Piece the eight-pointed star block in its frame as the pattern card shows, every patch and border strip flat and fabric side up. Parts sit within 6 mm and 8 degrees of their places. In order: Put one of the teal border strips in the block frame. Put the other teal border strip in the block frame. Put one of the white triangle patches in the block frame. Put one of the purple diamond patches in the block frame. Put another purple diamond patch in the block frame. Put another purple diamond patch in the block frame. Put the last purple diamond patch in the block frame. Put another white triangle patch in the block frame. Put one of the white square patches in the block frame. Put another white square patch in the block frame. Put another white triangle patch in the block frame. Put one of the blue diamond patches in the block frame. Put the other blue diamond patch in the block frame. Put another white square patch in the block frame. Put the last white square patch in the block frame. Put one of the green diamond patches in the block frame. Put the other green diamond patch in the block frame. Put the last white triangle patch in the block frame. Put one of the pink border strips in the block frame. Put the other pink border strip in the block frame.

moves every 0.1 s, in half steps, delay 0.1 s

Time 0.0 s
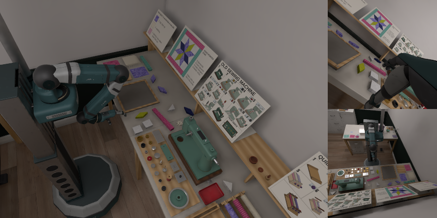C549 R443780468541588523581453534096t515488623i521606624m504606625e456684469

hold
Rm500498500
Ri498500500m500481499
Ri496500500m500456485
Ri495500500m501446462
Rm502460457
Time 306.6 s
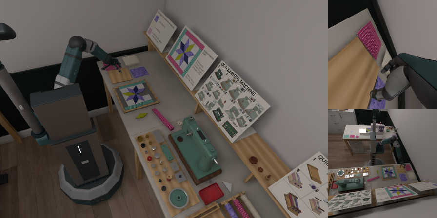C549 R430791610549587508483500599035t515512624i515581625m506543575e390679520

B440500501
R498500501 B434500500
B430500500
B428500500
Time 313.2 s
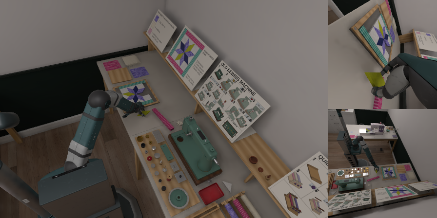C549 R488792494549587504492500600023t515520624i515572626m507543569e441677413

R560476434500516500500
R560478434498516501500
R559480435498516501500
R560484434500516500500
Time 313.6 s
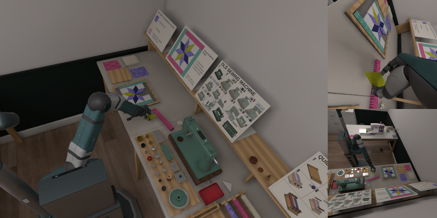C549 R500788480549587498504500600023t515520624i515572626m507543569e444673405

R562490433500518500500
R564496432500518500500
R566500436499518498500
R566502436499518498500
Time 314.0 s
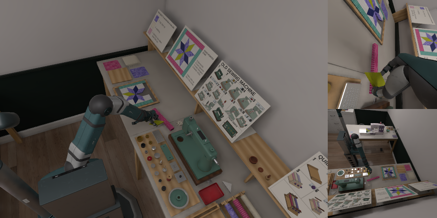C549 R512786467548587492516500599023t515520624i515572626m507543569e447672399

R565504434498518501500
R562504438498516501500
R557502442499516498500
R543502455499512498500
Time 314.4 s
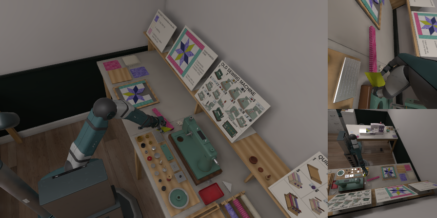C549 R525787454547587486528500596023t515520624i515572626m507543569e452672396

R529500467500508500500
R516500482
R508500492500502500500
hold
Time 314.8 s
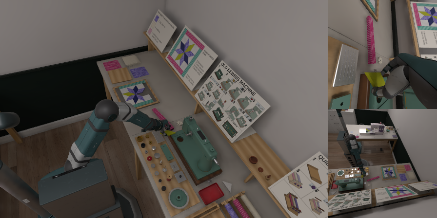C549 R529787450546587484532500595023t515520624i515572626m507543569e453672394

hold
R499500498
B504500500
B512500500
B522500500
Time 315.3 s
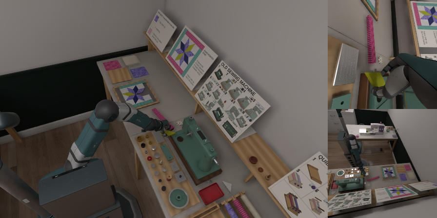C549 R528787450546587484532500595023t515520624i515572626m507543569e453672396

B530500500
B538500499
B546500499
B553500499
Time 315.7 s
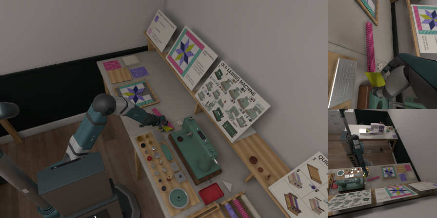C549 R523787462546587484532500595023t515520624i515572626m507543569e446672410

B559500500
B564500499
B568500499
B571500499
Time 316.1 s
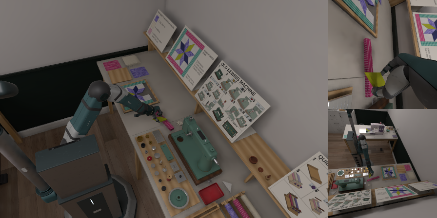C549 R512787485546587484532500595023t515520624i515572626m507543569e435672433

B573500499
B573500499
B572500499
B571500499
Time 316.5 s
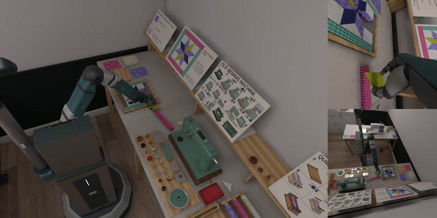C549 R500787512546587484532500595023t515520624i515572626m507543569e423672461

B568500499
B564500499
B559500500
B553500500
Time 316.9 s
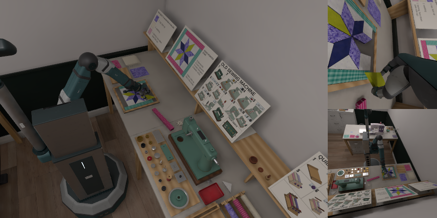C549 R488787537546587484533500595023t515520624i515572626m507543569e411672485

B546500500
B538500499
B530500499
B521500500
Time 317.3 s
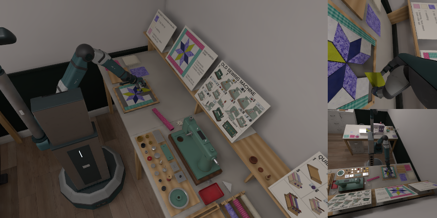C549 R481787554546587484533500594023t515520624i515572626m507543569e404672500

B513500500
hold
hold
hold
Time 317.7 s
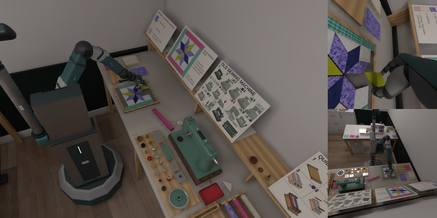C549 R479787558546587484533500594023t515520624i515572626m507543569e403672503

hold
hold
hold
R501510497
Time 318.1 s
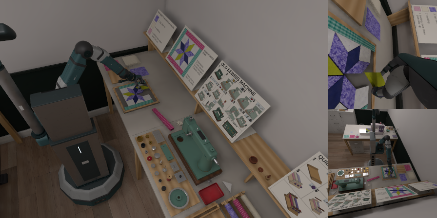C549 R479787558546587484533500594023t515520624i515572626m507543569e403672503

R501520497
R500534496499500498500
R502542495
R502546495
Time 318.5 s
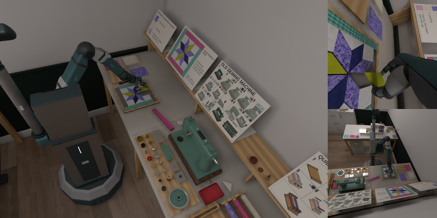C549 R479794557547587483533500594023t515520624i515572626m507543569e406675505

R501542497
R500534500
R500524500
R500512500
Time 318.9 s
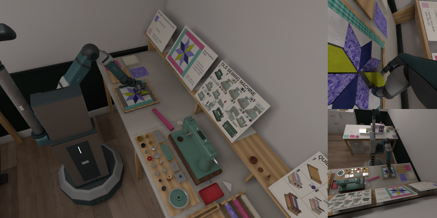C549 R479801557547587483533500594023t515520624i515572626m507543569e410679508

R500506500
R501506502
R501506502
R500506500
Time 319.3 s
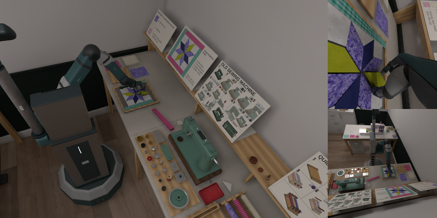C549 R480802557547587483533500594023t515520624i515572626m507543569e411680509

hold
hold
hold
R498500501499498498500
hold
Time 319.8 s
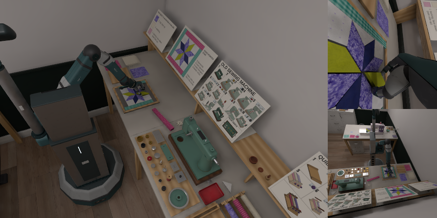C549 R479803557547586483532500595023t515520624i515572626m507543569e411680509

R499500503499498498500
R499500503499498498500
R498500501499498498500
hold
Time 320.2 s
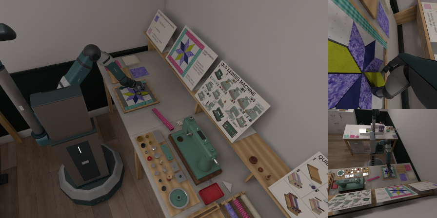C549 R479803557549586484531501595023t515520624i515572626m507543569e411681509

R500500500
hold
Rt500504500i500496500m500500499
Rt500501500i500499500
Rt500499500i500501500m500500501
Rt500497500i500503500m500500501
Rt500496500i500503500
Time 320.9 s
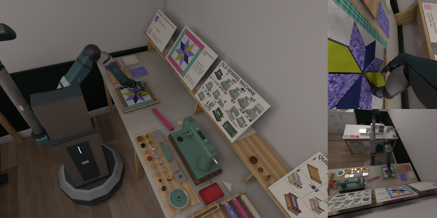C549 R479803557549586484531500595025t515518624i515573626m507543569e411681509

Rt500497500
Rt500499500i500502500m500500502
Rm500500503
Rm500500504
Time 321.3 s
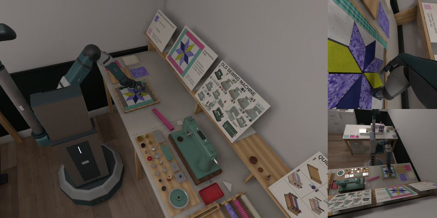C549 R479803557549586484531500595029t515516624i515577626m507543571e411681509

hold
hold
R500486500
R501470497
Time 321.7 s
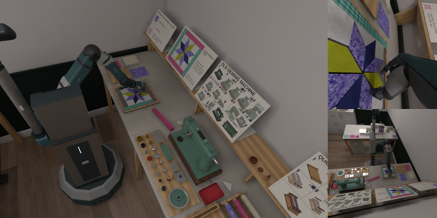C549 R479802557549586484531501595029t515516624i515577626m507543574e411680509

R501454487503506503500
R500448476506512508500
R500454465506518513500
R499468459506522515500
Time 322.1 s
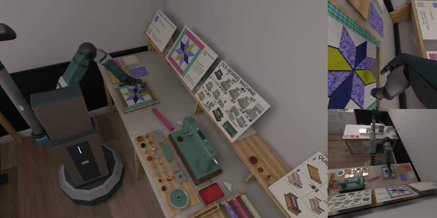C549 R479792553543588483538499592029t515516624i515577626m507543574e406674503

R500478456508524514500
R500480456508524514500
R500480456506524515500
R500482456506524515500
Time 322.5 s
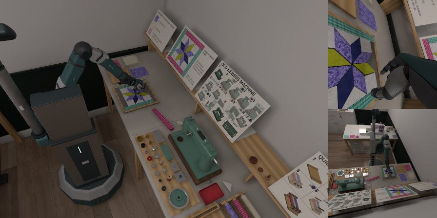C549 R478788544531593482554499584029t515516624i515577626m507543574e403670498

R501482458507522512500
R502484460507520510500
R503486468504516509500
R504492479502512505500
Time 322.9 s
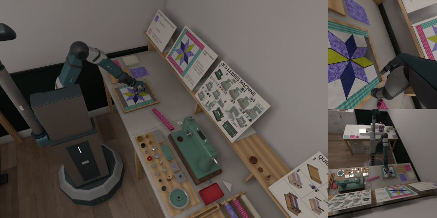C549 R478785536521596482565500576029t515516624i515577626m507543574e400667493

R501496488
hold
hold
hold
B499500500
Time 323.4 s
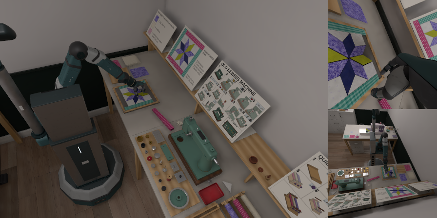C549 R478785535520597483567500574029t515516624i515577626m507543574e400667492

B495500500
B490500500
B484500500
B478500500
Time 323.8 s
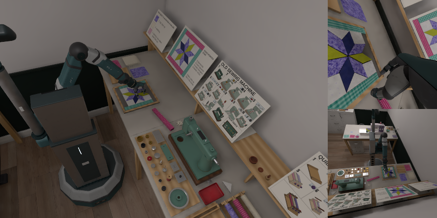C549 R479785532520596482567500574029t515516624i515577626m507543574e401667489

B472500500
B467500500
B462500501
B457500501
